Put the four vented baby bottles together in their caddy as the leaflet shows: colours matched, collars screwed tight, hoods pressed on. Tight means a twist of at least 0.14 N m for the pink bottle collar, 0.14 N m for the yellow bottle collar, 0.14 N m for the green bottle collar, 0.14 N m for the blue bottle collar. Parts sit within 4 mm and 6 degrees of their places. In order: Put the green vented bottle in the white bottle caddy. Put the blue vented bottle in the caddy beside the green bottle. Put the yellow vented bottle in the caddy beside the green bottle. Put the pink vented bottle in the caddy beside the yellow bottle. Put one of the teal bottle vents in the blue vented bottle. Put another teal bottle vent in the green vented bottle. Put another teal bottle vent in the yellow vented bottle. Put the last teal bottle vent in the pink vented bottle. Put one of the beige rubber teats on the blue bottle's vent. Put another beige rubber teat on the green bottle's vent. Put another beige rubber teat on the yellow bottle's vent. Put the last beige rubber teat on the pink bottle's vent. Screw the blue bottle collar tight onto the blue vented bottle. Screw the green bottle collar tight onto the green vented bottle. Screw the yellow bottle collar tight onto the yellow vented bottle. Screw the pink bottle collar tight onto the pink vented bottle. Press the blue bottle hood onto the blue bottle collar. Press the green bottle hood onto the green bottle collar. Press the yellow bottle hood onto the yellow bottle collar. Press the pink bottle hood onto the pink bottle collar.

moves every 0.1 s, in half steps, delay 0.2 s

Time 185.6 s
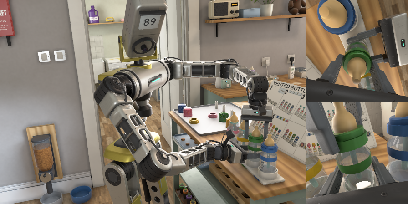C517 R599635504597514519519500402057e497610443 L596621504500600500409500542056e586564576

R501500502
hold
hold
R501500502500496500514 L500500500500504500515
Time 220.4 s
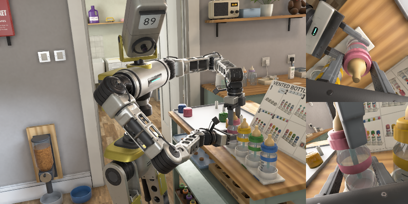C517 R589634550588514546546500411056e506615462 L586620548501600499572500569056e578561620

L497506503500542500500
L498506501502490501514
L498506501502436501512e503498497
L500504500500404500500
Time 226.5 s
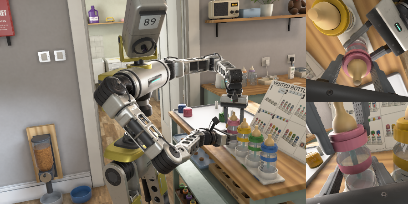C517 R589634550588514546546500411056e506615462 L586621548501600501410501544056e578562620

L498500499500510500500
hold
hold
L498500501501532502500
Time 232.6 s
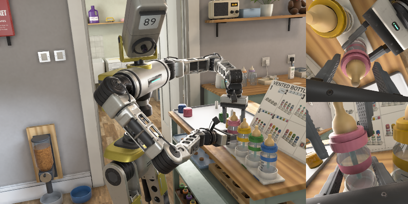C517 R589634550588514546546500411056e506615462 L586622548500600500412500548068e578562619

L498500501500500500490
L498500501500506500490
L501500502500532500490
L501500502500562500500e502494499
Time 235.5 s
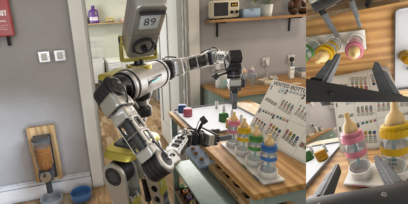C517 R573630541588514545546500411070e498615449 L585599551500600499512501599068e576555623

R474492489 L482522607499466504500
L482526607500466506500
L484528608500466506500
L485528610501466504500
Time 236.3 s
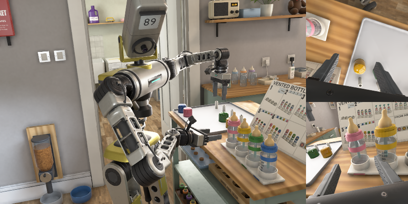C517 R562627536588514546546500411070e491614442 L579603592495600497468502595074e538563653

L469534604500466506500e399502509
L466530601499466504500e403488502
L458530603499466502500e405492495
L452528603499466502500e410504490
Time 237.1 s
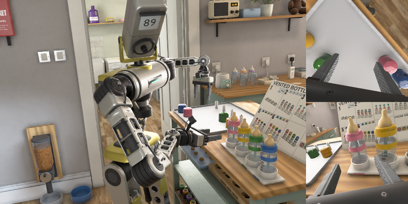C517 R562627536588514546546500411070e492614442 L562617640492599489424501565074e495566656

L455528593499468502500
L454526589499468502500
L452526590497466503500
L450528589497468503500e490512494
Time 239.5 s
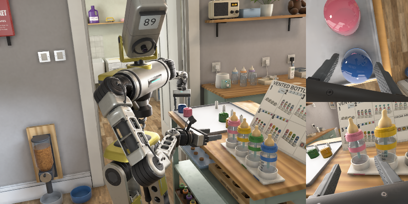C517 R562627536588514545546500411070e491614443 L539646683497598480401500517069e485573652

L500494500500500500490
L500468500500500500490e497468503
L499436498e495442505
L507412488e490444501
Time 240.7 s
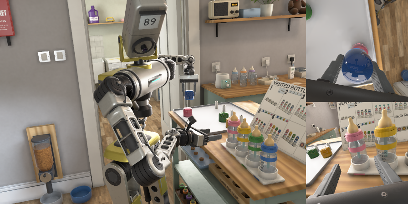C517 R562627536588514545546500411070e491614443 L550618661497598480401500513055e482557652

L548484397500496500500
L549486399499494498500e545498514
L551488401e561506516
L550488405498496501500e569504518
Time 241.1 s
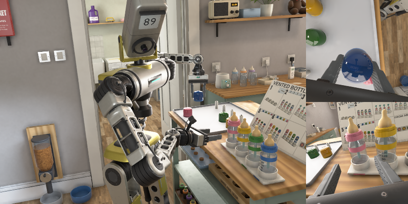C517 R562627536588514545546500411070e491614443 L561615639498598480401500510055e489555654

L549488408498494501500e577504514
L548488404
L547484400499496498500
L547482400499494498500
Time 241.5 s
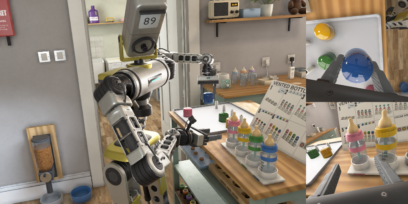C517 R562627536588514545546500411070e491613443 L571612618498598480400500506055e503556658

L547484402500494500500
L548486404498496501500
L550490403498496501500
L550488403500494500500
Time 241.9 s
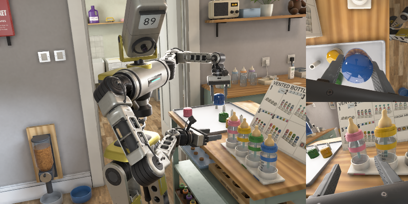C517 R562627536588514545546500411070e491614443 L581609597499598480400500503055e525557657

L548486404499494498500
L547482402499496498500
L545482400499496498500
L538482398500496500500
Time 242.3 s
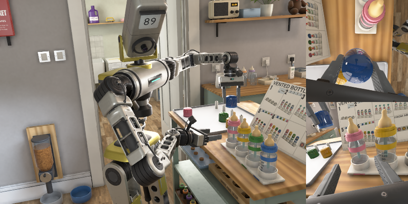C517 R562627536588514545546500411070e491614443 L591606578500598480400500500055e550560648

L532482398500496500500
L527480395499496498500e571496418
L524480394499494498500e563488412
L518480393e555488408
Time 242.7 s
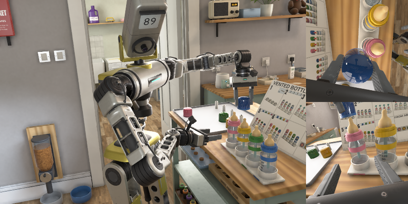C517 R562627536588514545546500411070e491614443 L599602556500598480400499497055e570563631

L512482393498496501500e543486409
L505486393498494499500
L497488391
L493488392500496500500
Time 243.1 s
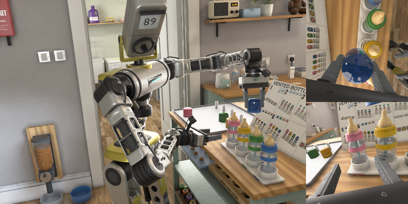C517 R562627536588514545546500411070e491614443 L603598530501598480400499493055e582560611

L492486396500496500500
L492486396499496498500
L491486394499494498500
L491492394
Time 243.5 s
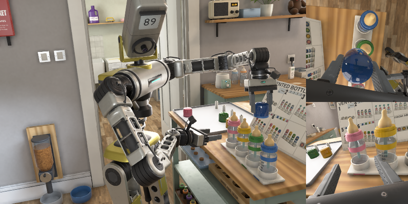C517 R562627536588514545546500411070e491614443 L602595510502598480401500490055e587558590

L491502401498496499500
L495526429
L499546459
L502536485
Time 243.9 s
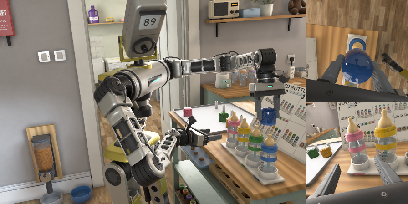C517 R562627536588514545546500411070e491614443 L600594485503598480401500486055e585556568

L501512496500500500500
hold
hold
L501524502
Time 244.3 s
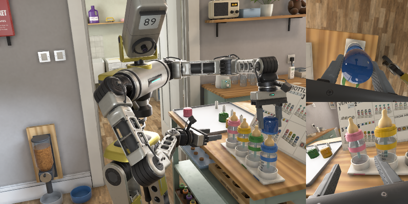C517 R562627536588514545546500411070e491614443 L600600482503598480401500486055e584558563

L502546501
L502552499
L501544498
L499530498
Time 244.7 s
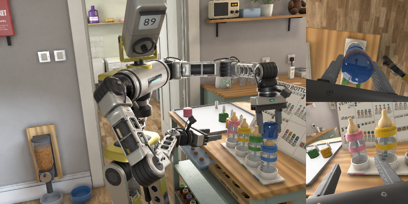C517 R562627536588514545546500411070e491614443 L600607482503598480401500486055e584561563

L500518500
L502510499
L502510499
L500510500
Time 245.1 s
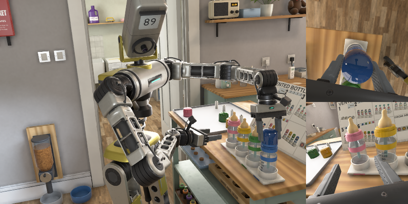C517 R562627536588514545546500411070e491614443 L600612482503598480401500486055e584564563

L498512501
L498514501
L501514502
hold
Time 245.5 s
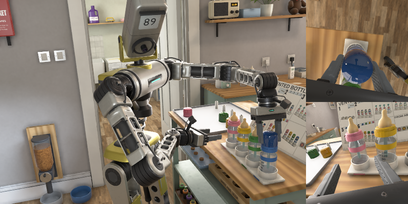C517 R562627536588514545546500411070e491614443 L600615482503598480401501486055e584565563

L500512500
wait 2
L501506502
L501500502
L501494502
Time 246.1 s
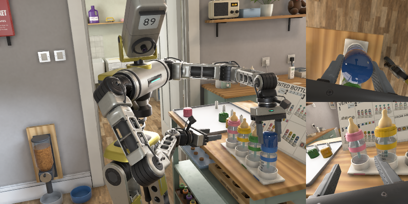C517 R562627536588514545546500411070e491614443 L600615482504598479401501486055e584565563

L501488502
hold
L500494500
hold
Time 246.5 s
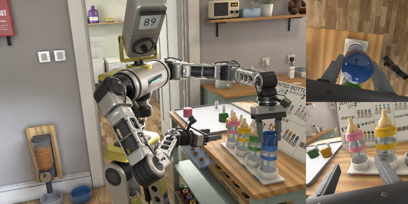C517 R562627536588514545546500411070e491614443 L601613482503598479401500486055e584565564

hold
L500508500
L498514501
hold
L500502500500500500514
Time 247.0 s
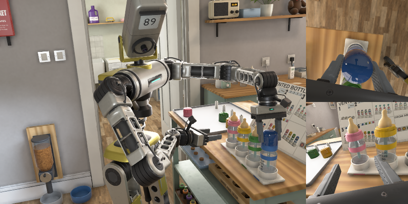C517 R562627536588514545546500411070e491614443 L600614482503598480401500486055e584565564

hold
L500502500
hold
L500494500
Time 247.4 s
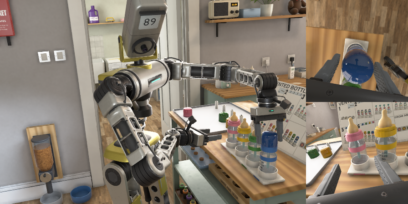C517 R562627536588514545546500411070e491614443 L600615482503598480401500486069e584566564

L500468500
L501440504
L499424525
L497424549502500501505
L496450576
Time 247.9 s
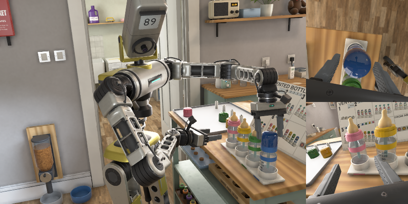C517 R562627536588514545546500411070e491614443 L600608482503598480401500486069e584562564

L495482595504500501500
L498500604506500500500
L500506604
L500510604505500503500
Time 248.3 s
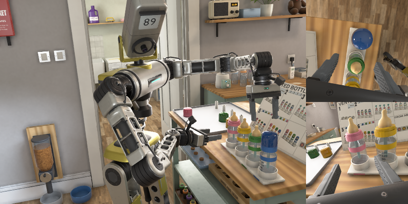C517 R562627536588514546546500411070e491614443 L600597497503598481401500486074e587558577

L501512608505500503500
L499512610504500501500
L498514611506500500500
L495514609507500502500e466500593
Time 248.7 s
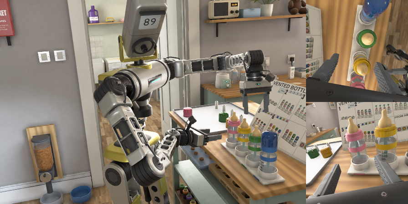C517 R562627536588514546546500411070e491614443 L600599520503599484401500486074e586560598

L493512608
L493510608504500501500
L493512608507500502500
L493512608
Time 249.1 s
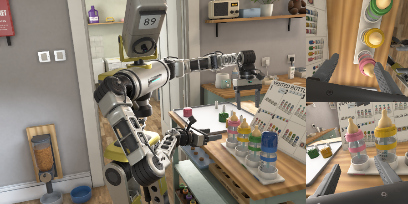C517 R562627536588514546546500411070e491614443 L599602544502599487401500486074e578560619

L493512610504500501500
L495512609504500501500
L499512608506500500500
L498516606506500500500
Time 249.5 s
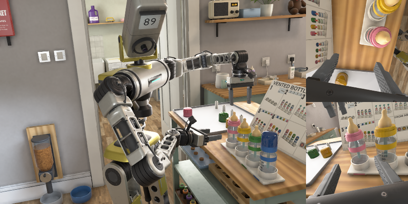C517 R562627536588514546546500411070e491614443 L597604567502600490401500486074e565561636

L496518605504500501500
L491520602505498503500
L490520600504498501500
L493522604506500500500e434500531
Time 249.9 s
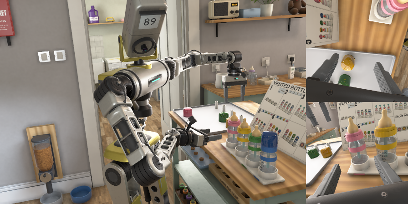C517 R562627536588514546546500411070e491614443 L597607590501600494401500486074e549560648

L497526609
L500530606504500501500
L499538602504500501500
L499552585504500501500
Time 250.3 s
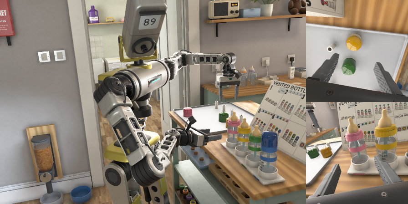C517 R562627536588514546546500411070e491614443 L595612613501600497401500486074e535560655

L497564565504500501500
L498566538e496502501
L498560517e504504499
L499536504e502506501
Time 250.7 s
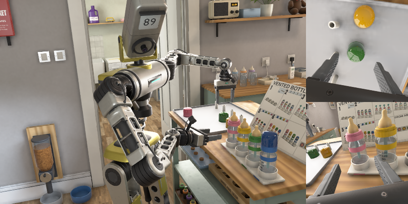C517 R562627536588514546546500411070e491614443 L595623632500600500401500486074e528558656

L498512501e498504501
Le498500501
hold
L500504500
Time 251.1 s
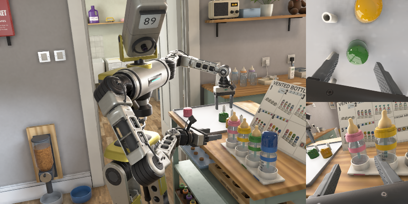C517 R562627536588514546546500411070e491613443 L595631634500600500401500486074e528559656

L499526498
L499548498
L499560498
L499558498
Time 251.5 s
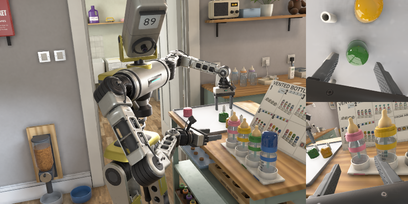C517 R562627536588514545546500411070e491614443 L594634634500600500401500486074e529559656

L498544499
L498528501
L500514500
hold
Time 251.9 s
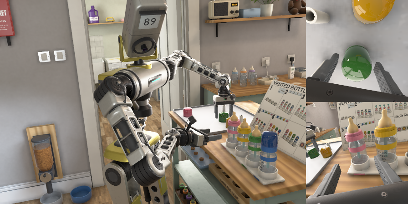C517 R562627536588514545546500411070e491614443 L594646633500600500401500486074e533559655

L500500500
L500500500500500500460
L500500500500500500460
L500500500500500500460
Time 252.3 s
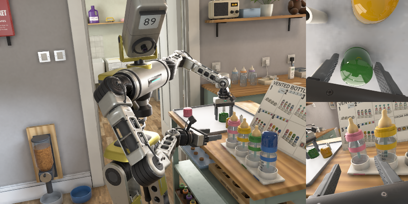C517 R562627536588514545546500411070e491614443 L594647633500600500401500486074e534559655

L500500500500500500490
L500494500500500500490
L500468500500500500490
L501438496
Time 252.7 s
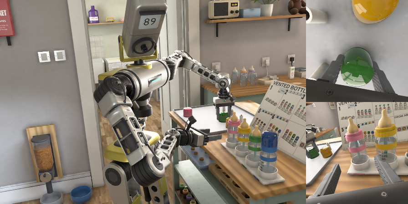C517 R562627536588514545546500411070e491614443 L594647633500600500401500486055e534559655

L501412489
L500398477e477504506
L500404456
L503420435
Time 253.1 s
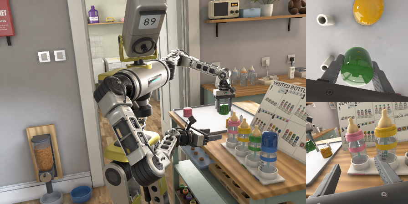C517 R562627536588514545546500411070e491614443 L594633632500600500401500486055e530558656

L503442412
L505458399
L506466395
L504468393
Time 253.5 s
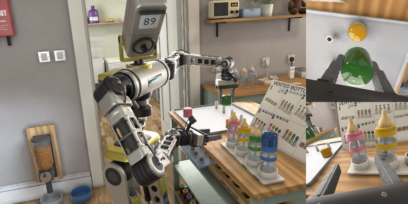C517 R562627536588514545546500411070e491614443 L595618619500600500401500486055e532559655

L500468396
L499468399
L500470396
L502470394
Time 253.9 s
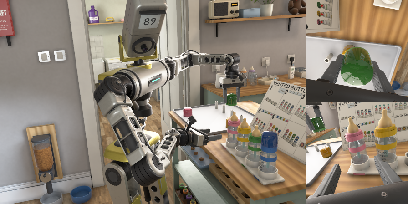C517 R562627536588514545546500411070e491614443 L595610594500600501401500486055e547560650

L502468394
L500468396
L500470394e569488419
L500474394
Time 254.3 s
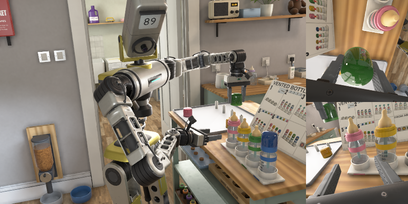C517 R562627536588514545546500411070e491614443 L595603571500600500401500486055e564561637

L501476392
L501478390
L501478385
L499480384
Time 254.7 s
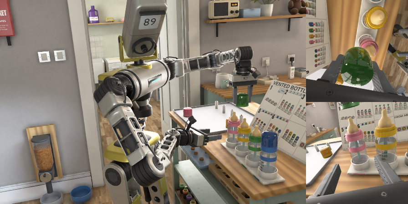C517 R562627536588514545546500411070e491614443 L595597548500600501401500486055e578559619

L498486387
L497492391
L500500394
L501510400
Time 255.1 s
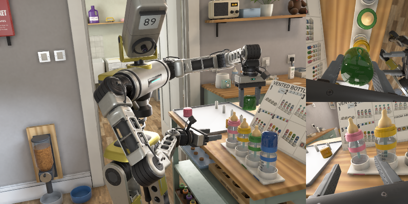C517 R562627536588514545546500411070e491614443 L595594526500600501401500486055e586556595

L502530427
L501546460
L503534487
L501512498
